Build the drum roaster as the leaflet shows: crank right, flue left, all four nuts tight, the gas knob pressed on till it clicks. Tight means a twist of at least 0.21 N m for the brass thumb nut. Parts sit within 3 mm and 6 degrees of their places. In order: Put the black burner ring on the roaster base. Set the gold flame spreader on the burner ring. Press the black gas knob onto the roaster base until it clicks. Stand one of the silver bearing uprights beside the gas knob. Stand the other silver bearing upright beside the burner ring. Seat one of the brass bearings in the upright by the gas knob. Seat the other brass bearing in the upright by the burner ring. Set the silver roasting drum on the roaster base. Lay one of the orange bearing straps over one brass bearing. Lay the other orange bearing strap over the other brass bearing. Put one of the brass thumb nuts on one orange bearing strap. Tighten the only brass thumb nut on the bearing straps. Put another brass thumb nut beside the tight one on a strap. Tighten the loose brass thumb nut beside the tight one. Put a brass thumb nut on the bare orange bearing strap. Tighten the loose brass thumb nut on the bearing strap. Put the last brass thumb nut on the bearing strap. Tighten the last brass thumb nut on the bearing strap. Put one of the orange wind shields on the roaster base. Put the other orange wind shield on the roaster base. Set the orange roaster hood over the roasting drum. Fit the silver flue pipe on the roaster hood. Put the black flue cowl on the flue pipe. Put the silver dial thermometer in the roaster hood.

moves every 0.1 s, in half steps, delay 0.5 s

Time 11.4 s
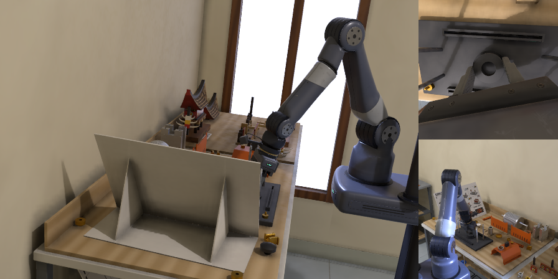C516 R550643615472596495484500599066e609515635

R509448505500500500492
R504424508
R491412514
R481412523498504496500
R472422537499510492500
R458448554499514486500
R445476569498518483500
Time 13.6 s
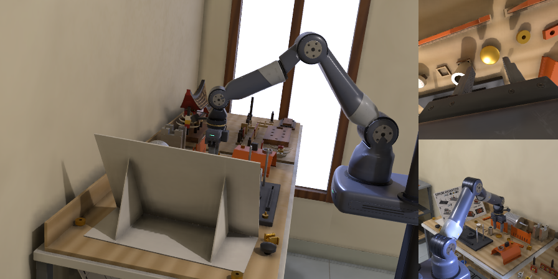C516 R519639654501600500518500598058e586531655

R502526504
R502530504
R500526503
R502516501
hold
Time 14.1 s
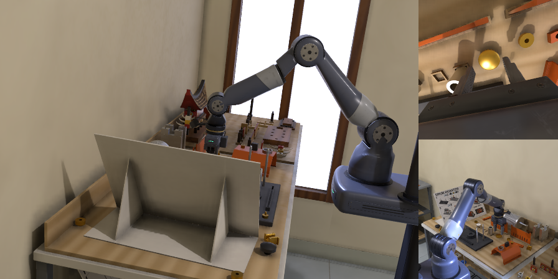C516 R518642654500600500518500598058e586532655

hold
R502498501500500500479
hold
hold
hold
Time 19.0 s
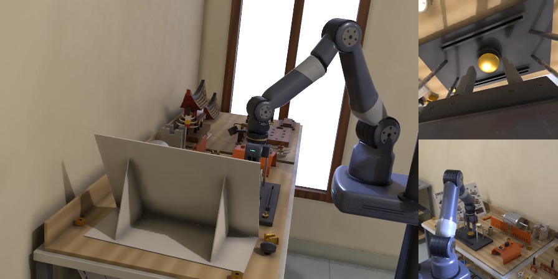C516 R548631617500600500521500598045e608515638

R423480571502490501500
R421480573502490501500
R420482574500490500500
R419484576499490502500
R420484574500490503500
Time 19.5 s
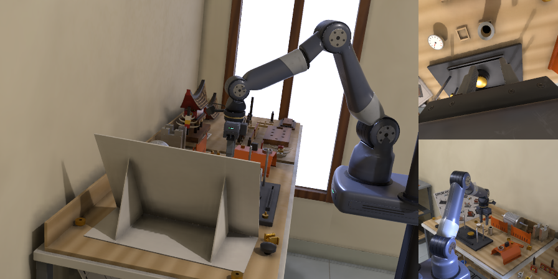C516 R528622636501600500512500599046e599519647

R423490571502488501500
R429514563502488501500
R437544557502488501500
R460576539500490500500
R483594517499494502500
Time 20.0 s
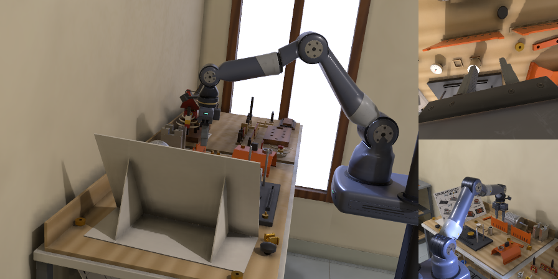C516 R506617656500600500502500600046e586532655

R495586506
R497564503
R500534503
R502510501
R503498500
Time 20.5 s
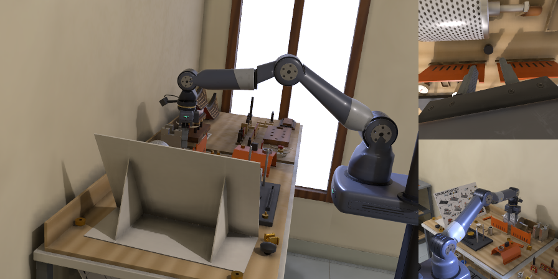C516 R492632668501600500492501600046e573552662

hold
R503500500
R501514498
R501530498
R501536498
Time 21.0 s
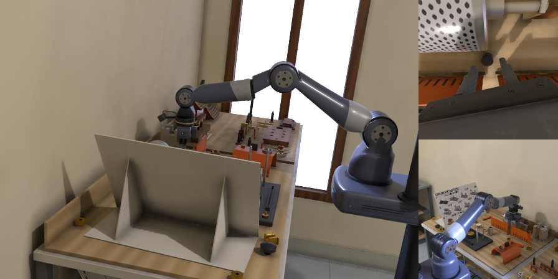C516 R491641669500600500492500600046e571555662

R502530501
R502518501
hold
hold
R503498500500500500471
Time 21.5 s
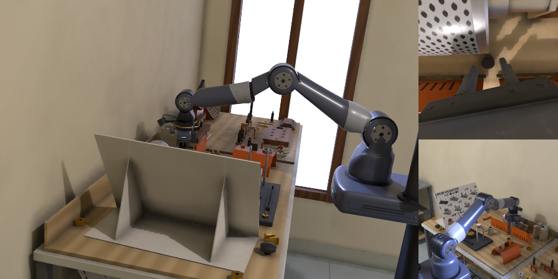C516 R491647668500600500492500600046e570558662

hold
hold
hold
hold
hold
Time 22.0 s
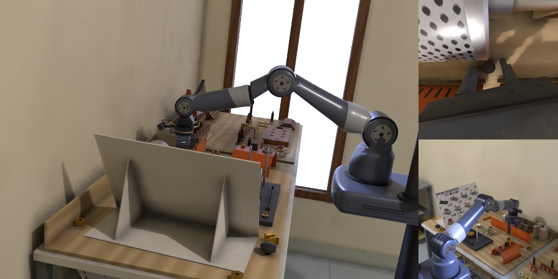C516 R491649668500600500492500600044e570559662

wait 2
R500472500
R500442500
R502414501
R502402501
R508396494500494500500
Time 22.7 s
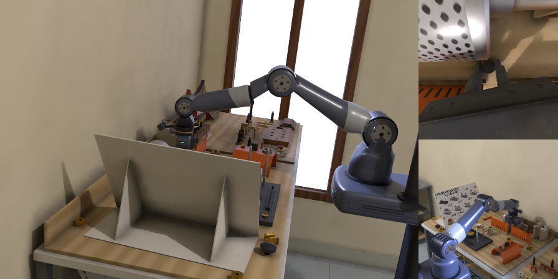C516 R491649668500600500492500600026e570559662

R515402482500486500500
R528416466500476500500
R540434452501468498500
R551454438501466498500
R559472426500466500500
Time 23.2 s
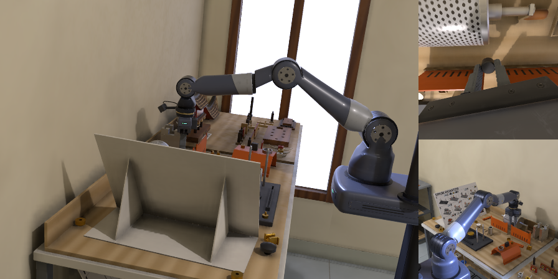C516 R491627668500600500490500600026e574550661

R565484419500468500500
R565488419498470499500
R566490417498468499500
R569490417498470499500
R570488415500470500500
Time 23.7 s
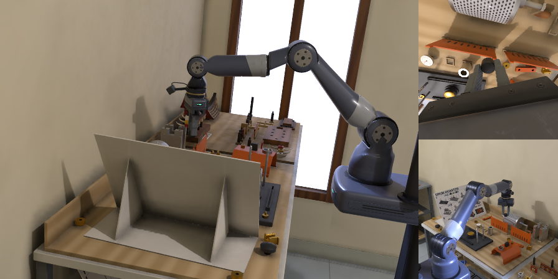C516 R502611653500600500463499593026e585533654

R569488414500470500500
R567490413498470499500
R566490414498468499500
R569490414500468500500
R569490417500470500500
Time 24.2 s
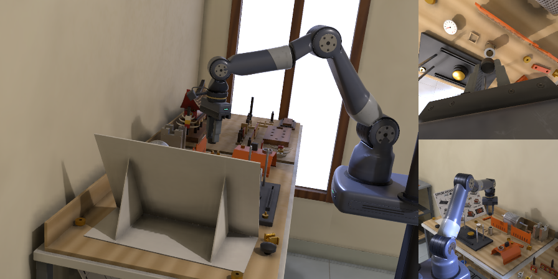C516 R520609630500600500437500578026e599520644

R569490417498470499500
R568490418498470499500
R566492420498470499500
R564498423498468499500
R555516431500466500500
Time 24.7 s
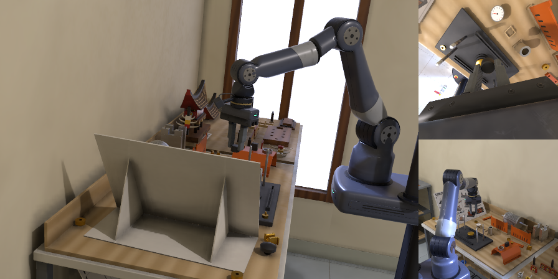C516 R538606606500600501417499556026e610514636

R546536442500464500500
R530562460498468499500
R518584478498474499500
R509598492500484500500
R504600498
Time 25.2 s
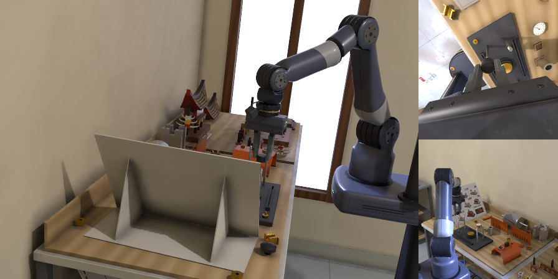C516 R555607584500600501404500529026e618512628

R502584501
R499562502
R499532502
hold
hold
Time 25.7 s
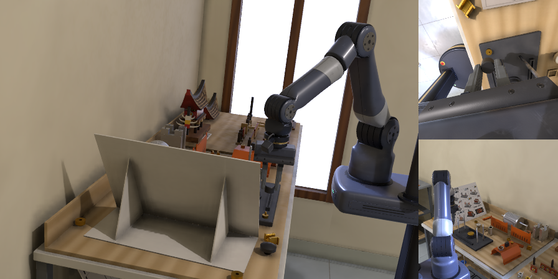C516 R560630577501600501400500509026e612519620

hold
hold
R502500504
R501500506
R501500506
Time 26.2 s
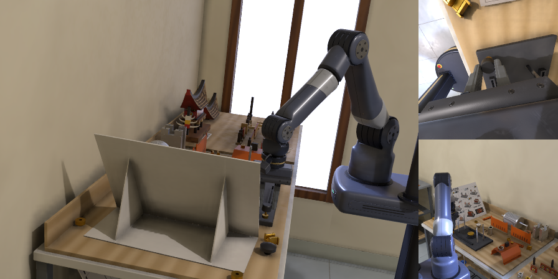C516 R560638578500600501400500509026e608523617

hold
R500500503
R499502502
R500506500
R502508501
R502510501
R500510503
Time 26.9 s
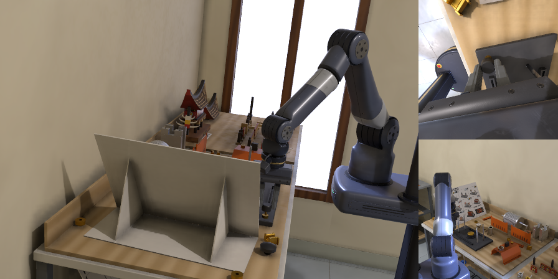C516 R559639578500600501400500509026e608522617

R500510503
R500508503
R500508503
hold
hold
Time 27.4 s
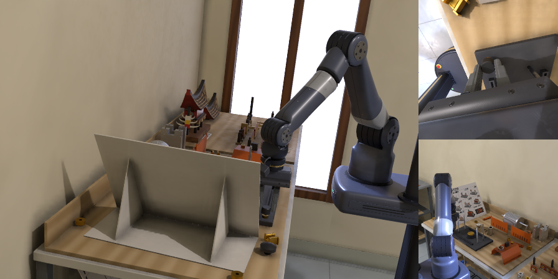C516 R559641578500600501400500509026e607524616

R500500503
R500496503
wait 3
R500496503499500502514
R500496503499500502509
R500496503500500500500
hold
hold
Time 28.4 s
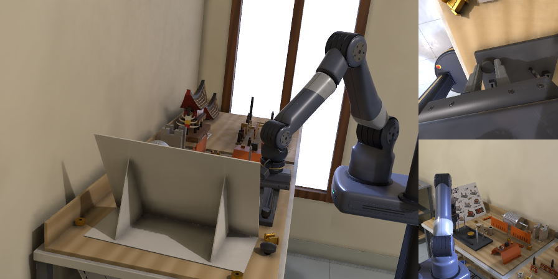C516 R559643578500600501400500509026e607524616

hold
R500472500
R500442500500500500505
R502414501
R500398503
R496396507500504500500
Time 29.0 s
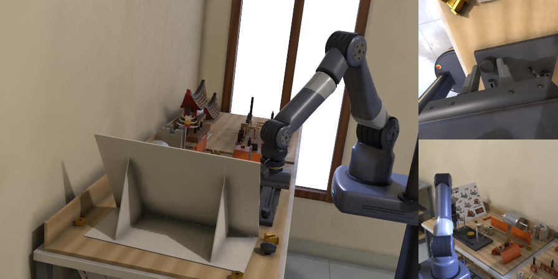C516 R559642578500600500400500509035e607524616

R493400515500510503500
R486416530501520506500
R474436546501530508500
R462464567501534508503
R454484587501534508500
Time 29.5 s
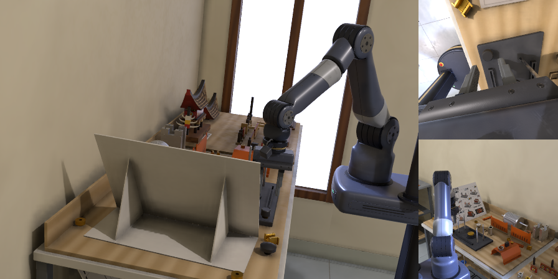C516 R559622578500600500400500510040e615515623

R449496596499532507494
R446504596498530509500
R446506596498532509500
R449506590498530509500
R450506591500530510500
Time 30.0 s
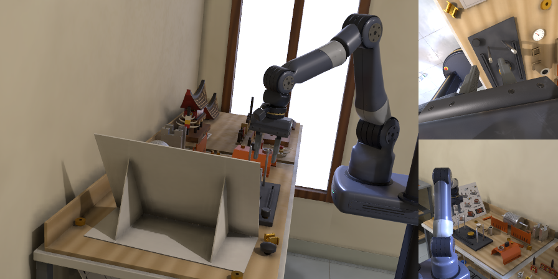C516 R552605591494600501406494533043e620510633

R450506594498530509500
R449508596498532509500
R448510594497530510500
R450508594497530510500
R452506595495530509500
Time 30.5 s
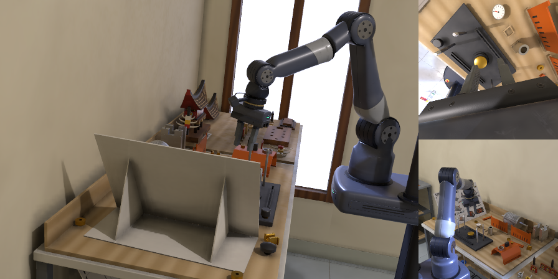C516 R537607617487599502421488560037e616510642

R452506593495530509500
R449508593495530509500
R449508593494530511500
R449506593494530511500
R449504593494530511500
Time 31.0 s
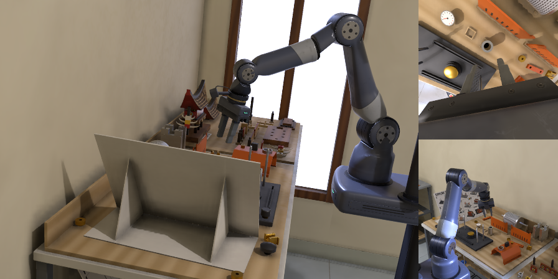C516 R523609642480598503442485580037e609513650

R449506593494530511500
R450508594494530511500
R449510596494528511500
R449508596491528511500
R452506593491530511500
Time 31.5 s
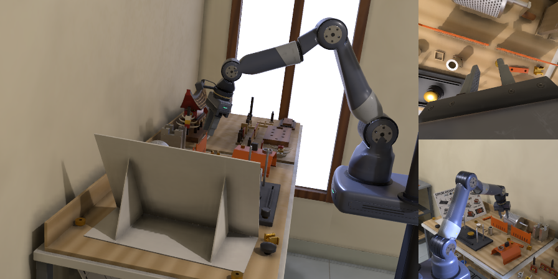C516 R509611668473596504469487594037e600519660

R450504594491530511500
R450506586491526511500
R458518564492520509500
R471526538495514506500
R486516517
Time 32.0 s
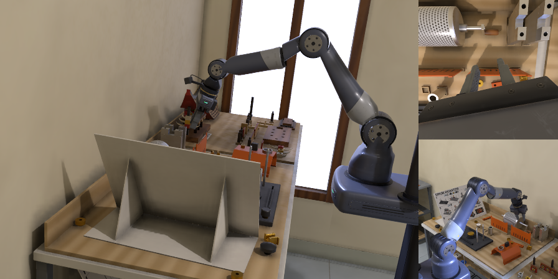C516 R494614694466594506497493600037e590529672

R496504505500502503500
R501498498
hold
hold
hold
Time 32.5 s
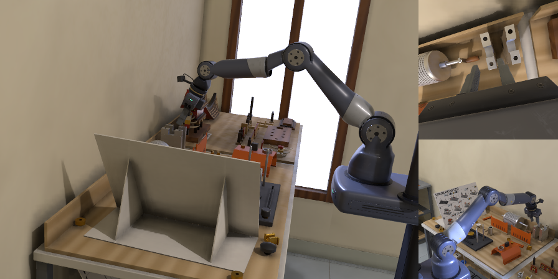C516 R483619711461592507517500599037e583541680

R501498498
hold
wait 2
R493518502500502500500
R486536504
R485542506
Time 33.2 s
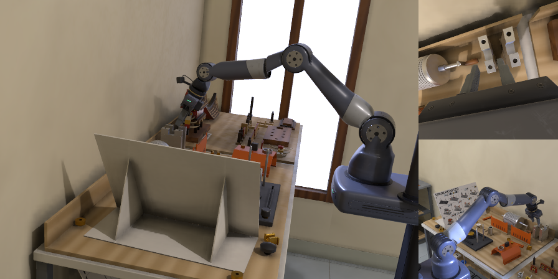C516 R483619711460591507517500598037e583541680

R489534507
R489532507
R487532503
R486532501
R489528501
R494516501
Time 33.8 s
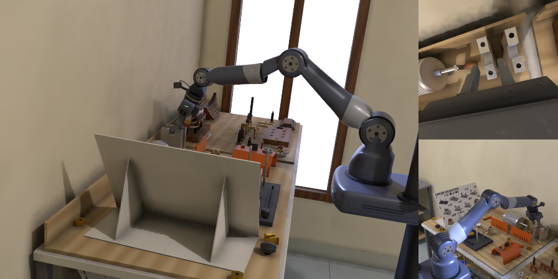C516 R480626712460591507518500598037e579547681

R500504500
hold
R502498501500502500472
hold
R503498500500500500500
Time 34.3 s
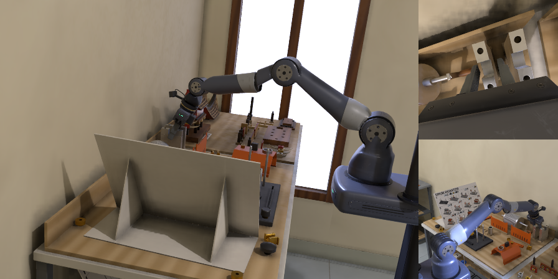C516 R476635713460591507518500598037e576555682

hold
hold
hold
hold
hold
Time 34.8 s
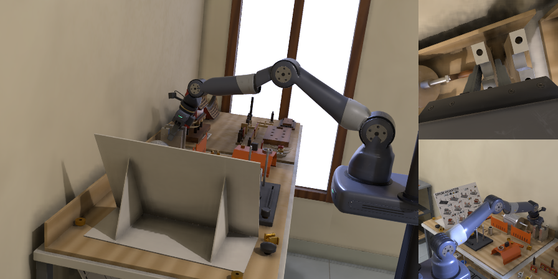C516 R476635713460591508519500598020e576555682

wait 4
R502476501
R500450500
R503420497
R509406486
R520406467
R532418449
R543440429
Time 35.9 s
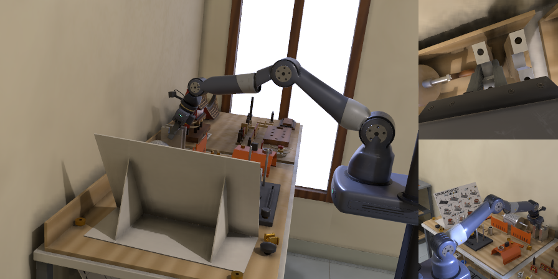C516 R476631713460591507519500598020e577553682

R551462417
R554476410
R557482407
R557484407
R555484405
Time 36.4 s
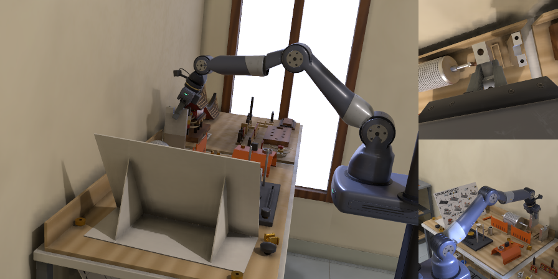C516 R482609702460591508519500598020e585536675

R552482406
R554482404
R554482407
R555482408
R553480409
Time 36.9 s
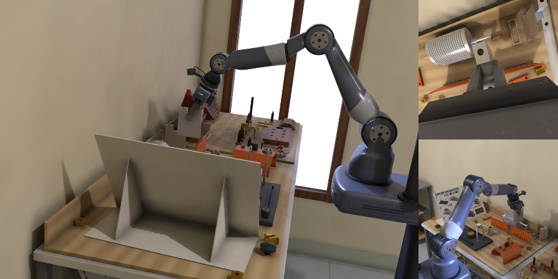C516 R497605677460591508519500598020e599520662

R553480409
R553484411
R554484410
R553484409
R553484409
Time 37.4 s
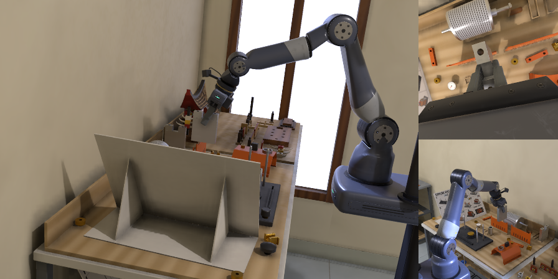C516 R511600651460591508519500598020e611511652

R555486408500498500500
R555486408
R554486410
R554486410
R551484410
